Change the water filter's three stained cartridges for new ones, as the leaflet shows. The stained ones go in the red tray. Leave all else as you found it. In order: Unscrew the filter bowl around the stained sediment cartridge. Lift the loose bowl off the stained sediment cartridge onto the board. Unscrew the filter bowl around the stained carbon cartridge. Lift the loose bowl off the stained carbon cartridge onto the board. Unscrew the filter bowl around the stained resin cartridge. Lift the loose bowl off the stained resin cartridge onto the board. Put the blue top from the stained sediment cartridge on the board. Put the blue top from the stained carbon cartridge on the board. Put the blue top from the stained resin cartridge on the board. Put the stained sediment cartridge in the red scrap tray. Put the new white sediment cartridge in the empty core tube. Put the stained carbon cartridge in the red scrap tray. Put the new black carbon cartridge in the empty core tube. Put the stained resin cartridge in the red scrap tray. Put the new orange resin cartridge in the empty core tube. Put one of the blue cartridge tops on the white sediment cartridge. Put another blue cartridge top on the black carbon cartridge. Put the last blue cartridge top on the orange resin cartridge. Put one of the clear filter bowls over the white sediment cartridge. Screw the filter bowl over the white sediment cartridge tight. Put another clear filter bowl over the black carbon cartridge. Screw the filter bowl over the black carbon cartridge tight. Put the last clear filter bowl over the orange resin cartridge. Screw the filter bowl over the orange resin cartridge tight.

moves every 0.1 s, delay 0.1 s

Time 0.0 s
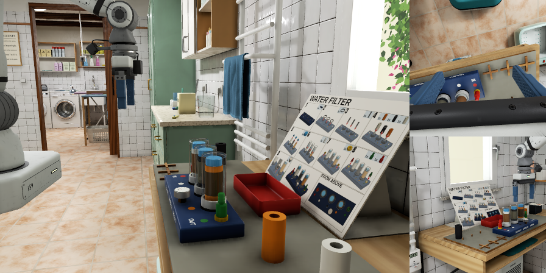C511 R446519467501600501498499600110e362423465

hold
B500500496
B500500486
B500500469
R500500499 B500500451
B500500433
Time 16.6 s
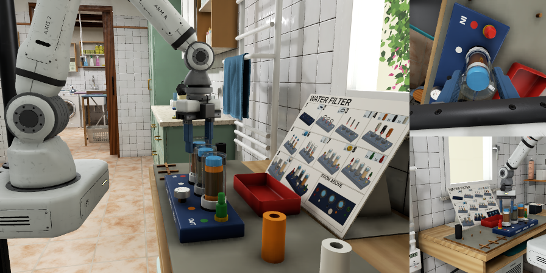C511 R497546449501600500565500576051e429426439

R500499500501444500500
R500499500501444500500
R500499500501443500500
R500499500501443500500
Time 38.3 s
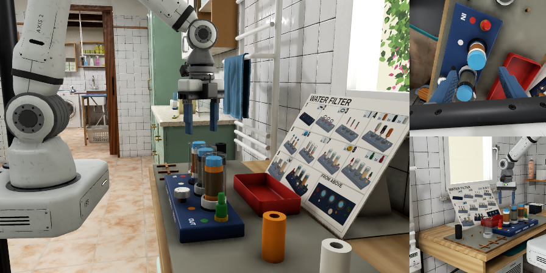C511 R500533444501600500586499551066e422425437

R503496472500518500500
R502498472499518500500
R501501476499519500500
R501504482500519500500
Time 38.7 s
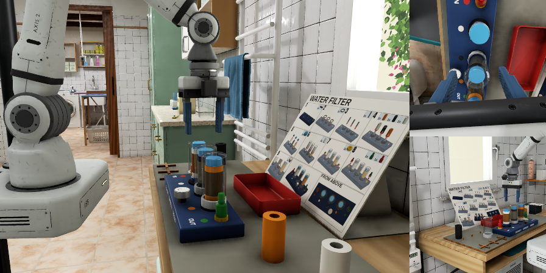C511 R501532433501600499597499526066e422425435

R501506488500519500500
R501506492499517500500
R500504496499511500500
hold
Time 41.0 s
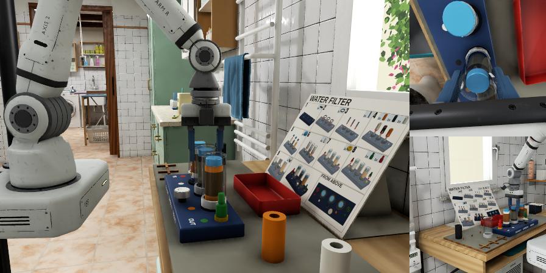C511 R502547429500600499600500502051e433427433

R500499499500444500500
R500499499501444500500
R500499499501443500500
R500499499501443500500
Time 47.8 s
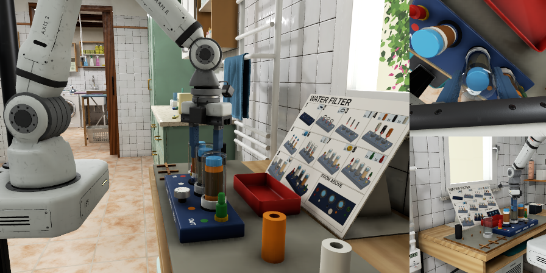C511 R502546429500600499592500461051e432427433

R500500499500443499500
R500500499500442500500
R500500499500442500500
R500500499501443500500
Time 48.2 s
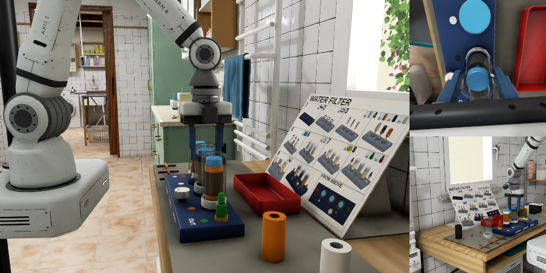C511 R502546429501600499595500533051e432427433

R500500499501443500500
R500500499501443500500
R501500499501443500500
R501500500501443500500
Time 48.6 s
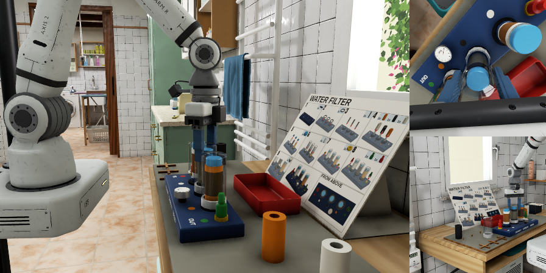C511 R501546429501600500539500592051e432427433

R501500500501443500500
R501500500501443500500
R501501500501443500500
R501501500501443500500
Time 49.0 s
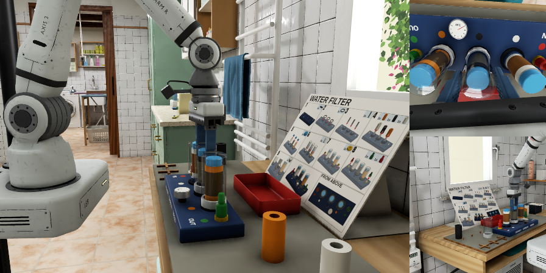C511 R500546428500600501449500586051e432427433

R501501500501443500500
R501500500500443500500
R501500500500442501500
R501500500500443501500
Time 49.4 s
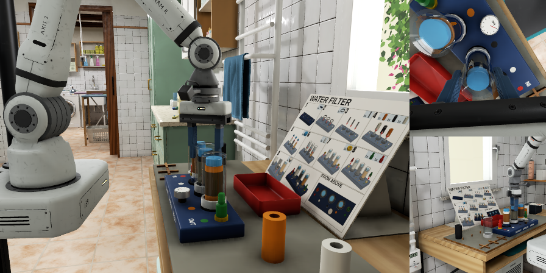C511 R500546427500600501402499520051e432427433

R501500500500443500500
R501500500500443500500
R501500500500444500500
R501500500500448500514
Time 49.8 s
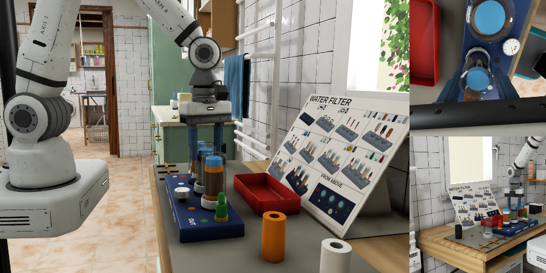C511 R501546427499600501420499440051e432427433

R501500500500466500509
hold
hold
R499500500
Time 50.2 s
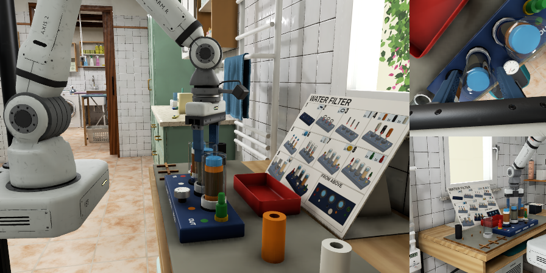C511 R502546427499600500449499414060e432427433

hold
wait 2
R500500500500523500500
R500500500500546500500
R499500500500556500500
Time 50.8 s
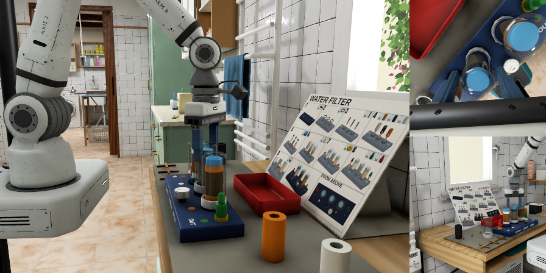C511 R502546427499600500439500421060e432427433

R499500500500556501500
R499500500500556501500
R500500500500556500500
R500500500499557500500
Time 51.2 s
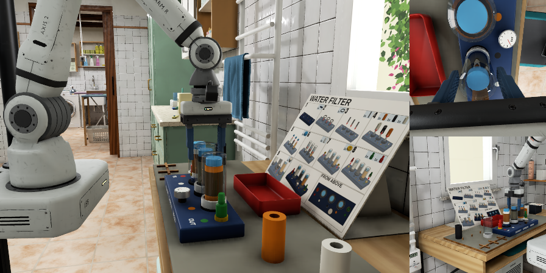C511 R500546427499600501400499502060e432427433

R500499501500557500500
R500500501500556500500
R500500500500556500500
R500500499500556500500
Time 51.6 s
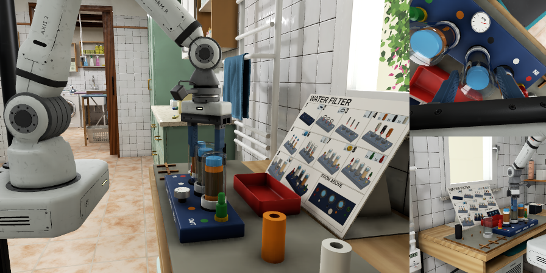C511 R500546428500600501427499568060e432427433

R501500499500557500500
R500500500500557500500
R500500500500556500500
R500500500500556500500
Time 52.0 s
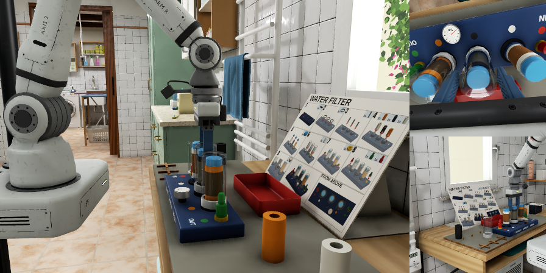C511 R501546429501600501501499600060e432427433

R500500500500556500500
R500500500500557500500
R500500500500557500500
R500499500500556500500
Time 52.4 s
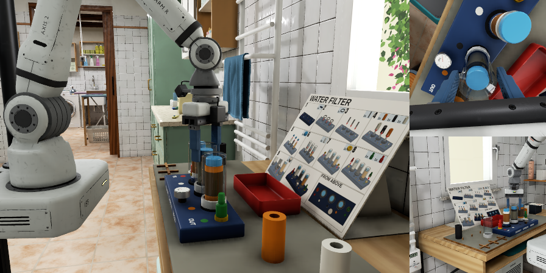C511 R502546429501600499581499558060e432427433

R500499500500556500500
R500499500500556500500
R500500500500556500500
R500500500500557500500
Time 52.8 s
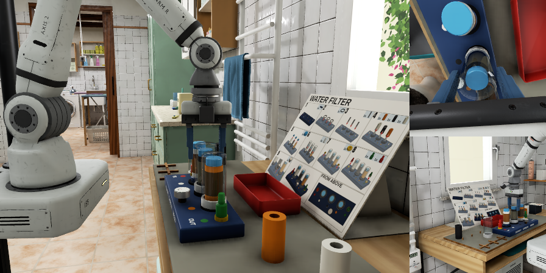C511 R503546428500600499598500479060e432427433

R500500500500557500500
R500499500500556500500
R500499500500552500500
R500500500500533500500
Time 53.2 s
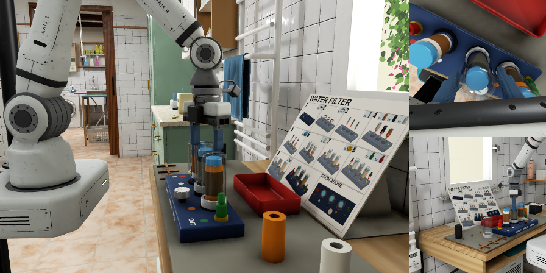C511 R503546428499600499559500419060e432427433

R500500500500513500500
hold
R500500500500500500482
hold
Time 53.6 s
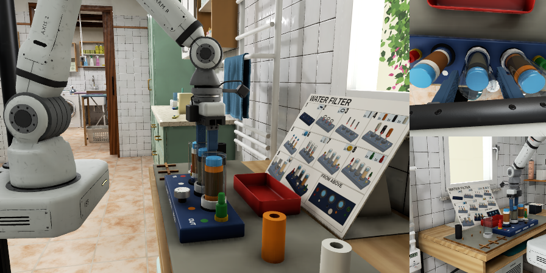C511 R503546427499600499532500405060e432427433

hold
hold
hold
hold
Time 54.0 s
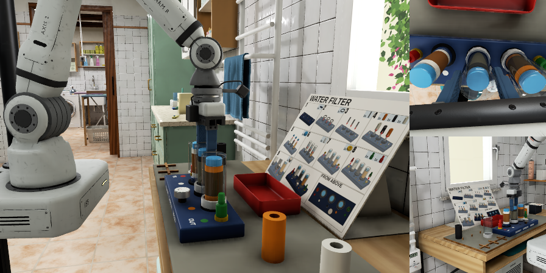C511 R502546428499600500532500405051e432427433

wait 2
R500499499500476499500
R500499499500453499500
R500499499500444499500
R500499499500443499500
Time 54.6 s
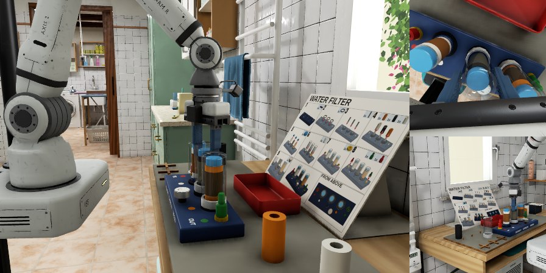C511 R503546428499600499576500435051e432427433

R500499499500443499500
R499499499500443499500
R499499499500443499500
R499499498500443499500
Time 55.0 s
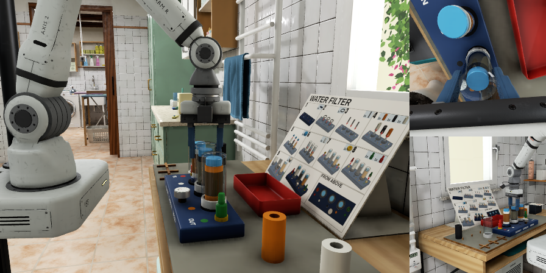C511 R502546429500600499600500502051e432427433

R500499498500443499500
R500499498501442500500
R500499499501442500500
R501499499501443500500
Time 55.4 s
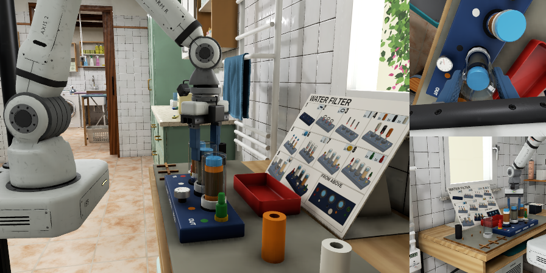C511 R501546429501600500565500576051e432427433

R501499499501443500500
R501500499501443500500
R501500499501443500500
R501500500501443500500
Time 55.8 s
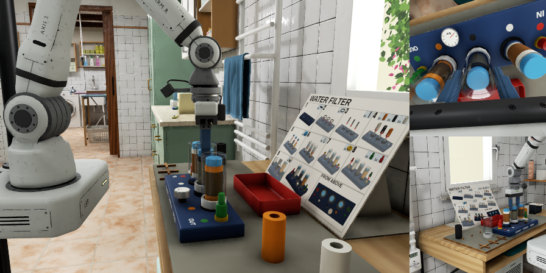C511 R500545429501600500488500599051e432427433

R501500500501443500500
R501500500501443500500
R501500501501443500500
R501500501501443501500
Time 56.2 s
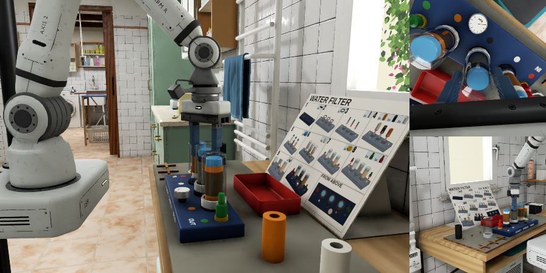C511 R500545428500600501418500558051e431427433

R501500501501443501500
R500499501500443501500
R500499501500444501500
R500500501500444501500
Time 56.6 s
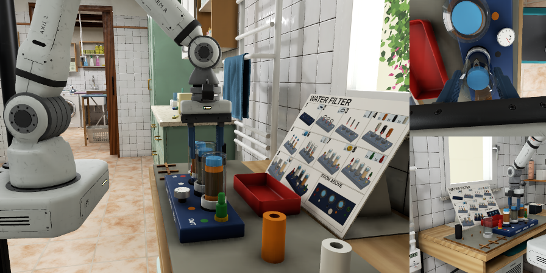C511 R501545427500600501402500478051e431427433

R499500501500443501500
R499500501500447501514
R499501501500467501509
R499501500500488500500
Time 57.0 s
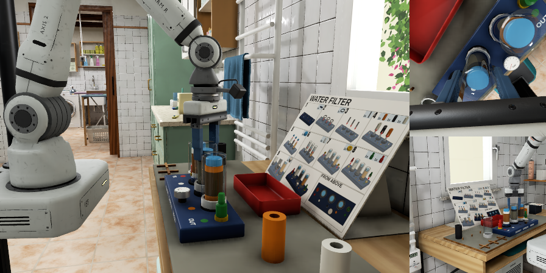C511 R501545427499600500445500416056e431427433

R500500500500498500500
hold
hold
hold
R500500499500523500500
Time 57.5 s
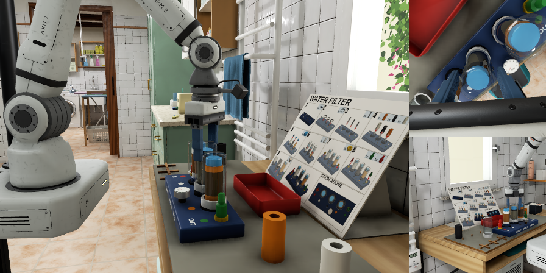C511 R501545427498600500449500414060e431427433

R500499499499546500500
R500499499499556500500
R500499500500556500500
R500500500500556500500
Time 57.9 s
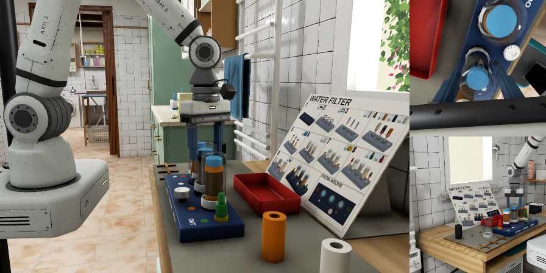C511 R501545427499600500412499452060e431427433

R500500500500557500500
R500500500500557500500
R500500500500556500500
R500500500500556500500
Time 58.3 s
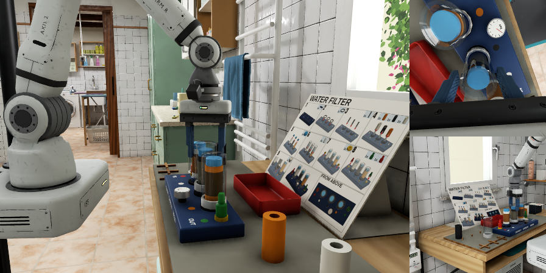C511 R500545427500600501405499533060e431427433

R501500500500556500500
R500500500500557500500
R500500500500557500500
R499499500500556500500
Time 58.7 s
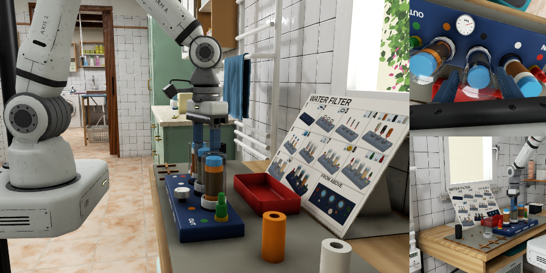C511 R501545428501600501461499592060e432427433

R499499500500556500500
R499500500500556500500
R500500500500557500500
R500500500500557500500
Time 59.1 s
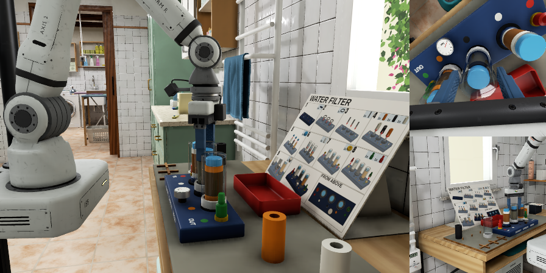C511 R501545429501600500550500586060e431427433

R500499500500556500500
R500499500500556500500
R500500500500556500500
R500500500500556500500
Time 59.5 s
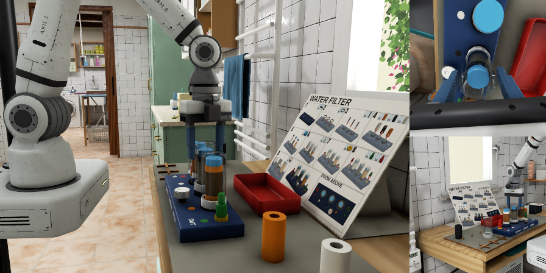C511 R502545429501600499595500531060e431427433

R500500500500557500500
R500500500500557500500
R500500500500556500500
R500500500500556500500
